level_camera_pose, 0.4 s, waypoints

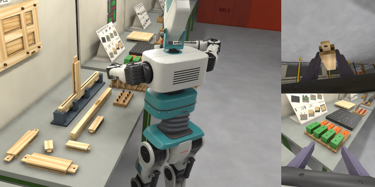R 161 717 2163, -26 50 83, 95 0 30, 82. L 287 859 1864, 67 71 22, -30 -1 95, 42. Base. Camera 939, 3 45 89, 100 -6 0
R540679791474550583595500530082 L572715716567571522470499595042 B500500500

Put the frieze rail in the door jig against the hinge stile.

L542695715558578523473492596032
